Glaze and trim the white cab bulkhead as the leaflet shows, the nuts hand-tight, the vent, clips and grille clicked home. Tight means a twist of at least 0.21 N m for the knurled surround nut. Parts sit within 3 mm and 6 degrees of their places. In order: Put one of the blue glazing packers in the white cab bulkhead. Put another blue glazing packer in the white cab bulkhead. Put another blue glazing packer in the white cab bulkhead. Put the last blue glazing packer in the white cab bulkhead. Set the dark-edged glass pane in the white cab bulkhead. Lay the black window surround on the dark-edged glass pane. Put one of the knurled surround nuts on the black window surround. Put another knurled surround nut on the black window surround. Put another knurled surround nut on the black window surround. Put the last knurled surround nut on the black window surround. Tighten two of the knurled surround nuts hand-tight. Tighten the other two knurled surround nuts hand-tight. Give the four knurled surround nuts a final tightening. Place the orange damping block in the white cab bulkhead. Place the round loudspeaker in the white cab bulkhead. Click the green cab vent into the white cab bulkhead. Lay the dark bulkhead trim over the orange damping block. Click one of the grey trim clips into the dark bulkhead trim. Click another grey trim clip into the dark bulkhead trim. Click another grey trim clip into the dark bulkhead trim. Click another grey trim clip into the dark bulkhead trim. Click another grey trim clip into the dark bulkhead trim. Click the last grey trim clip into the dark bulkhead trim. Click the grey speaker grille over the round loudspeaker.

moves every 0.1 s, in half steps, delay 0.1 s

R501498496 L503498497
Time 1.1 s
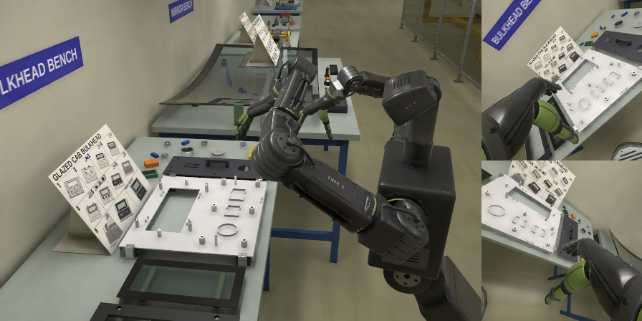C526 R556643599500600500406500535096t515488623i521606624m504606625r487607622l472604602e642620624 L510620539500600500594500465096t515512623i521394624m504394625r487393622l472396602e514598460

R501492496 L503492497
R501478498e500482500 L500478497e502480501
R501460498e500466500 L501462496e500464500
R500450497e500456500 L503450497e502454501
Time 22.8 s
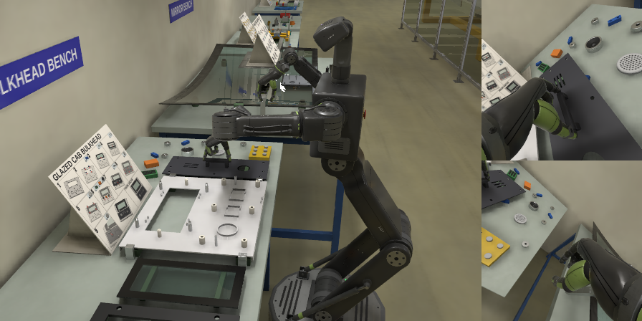C526 R524661753500600499400500510018t515523625i515570626m506544574r490540566l479539559e606660760 L469694661500600500599500486063t515506625i515401626m506455563r490457556l478458551e484628582

R444488436500480500500e459452523 L500458497
R439496429500478500500e433480511 L498438496
R435496428499482502500e408512497 L496426489
R432496423500482503500e392528484 L489436470
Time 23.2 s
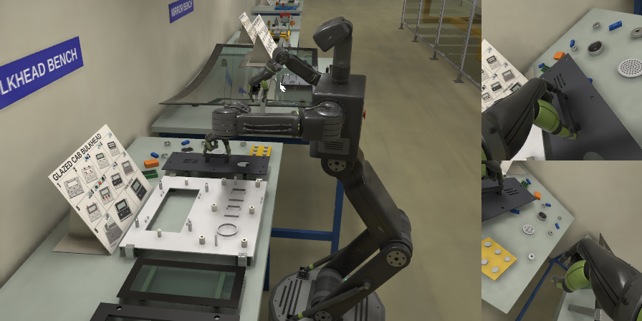C526 R513659741501600500400501499018t515523625i515570626m506544574r490540566l479539559e596651764 L469687660500600500599500486063t515506625i515401626m506455563r490457556l478458551e484624581

R431496417500482503500 L480460443
R430496413499480502500 L473478427
R428496415500480500500 L471488423
R427496419502482501500 L473494424
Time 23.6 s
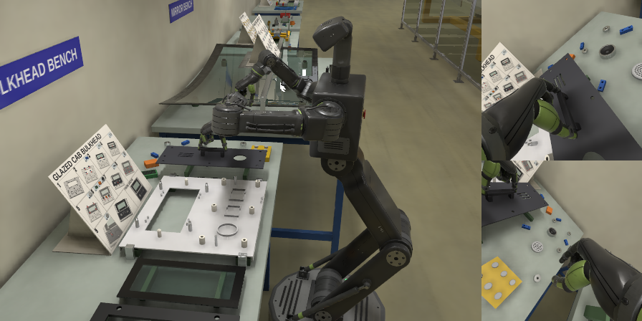C526 R497658724500600499401500485018t515523625i515570626m506544574r490540566l479539559e572656759 L465678650500600500599500486062t515506625i515401626m506455563r490457556l478458551e485620569

R429498420502482501500 L473496424
R429500420499482502500 L478498431e522498437
R429500420499482502500 L484498444
R427498422500480503500 L493496465
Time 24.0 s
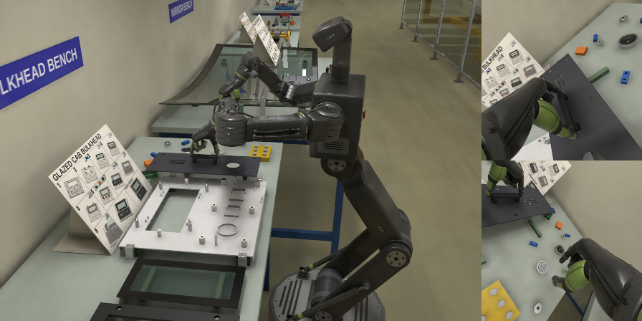C526 R480658707501600500404501471018t515523625i515570626m506544574r490540566l479539559e551657749 L459678634500600500599500486062t515506625i515401626m506455563r490457556l478458551e490620554

R429496423500480503500 L497494485
R433506424499482502500
R436520427499480502500 L502496501
R450546444500484503500
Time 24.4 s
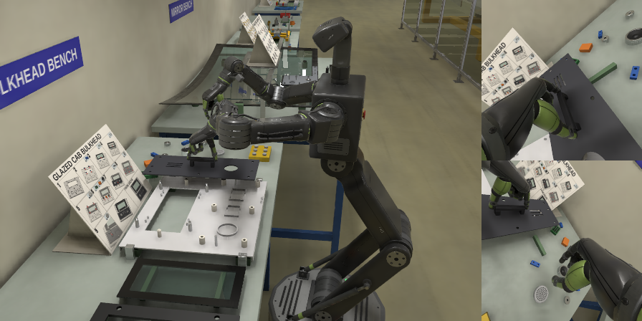C526 R464659689501600500410501457018t515523625i515570626m506544574r490540566l479539559e536654736 L457678629500600500599500486062t515506625i515401626m506455563r490457556l478458551e491620549

R471578467 Lt500467502i502534502
R488600487499500502500
R498606499
R502602504
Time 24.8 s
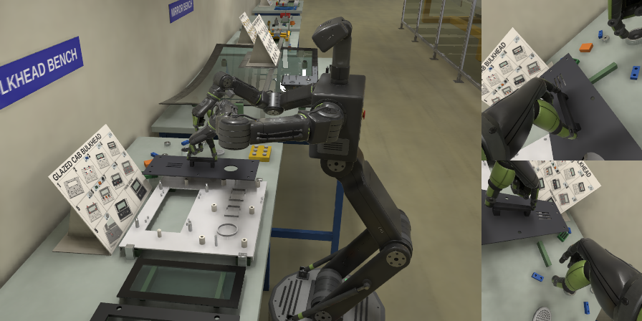C526 R456675680501600501413501451018t515523625i515570626m506544574r490540566l479539559e533661728 L457678629500600500599500486063t515506625i516402626m506455563r490457556l478458551e491620549

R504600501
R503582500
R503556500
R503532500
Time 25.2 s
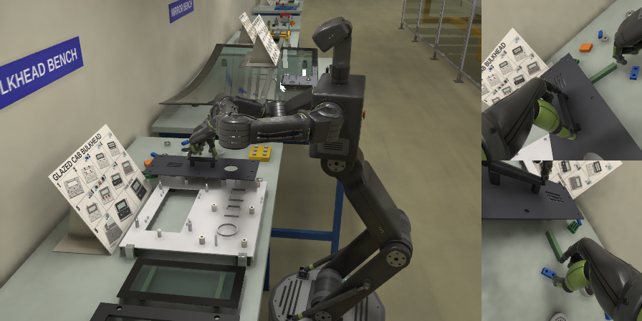C526 R456696680500600500413500451018t515523625i515570626m506544574r490540566l479539559e539671728 L457678630500600500599500486063t514506625i516402626m506455563r490457556l478458551e491620549

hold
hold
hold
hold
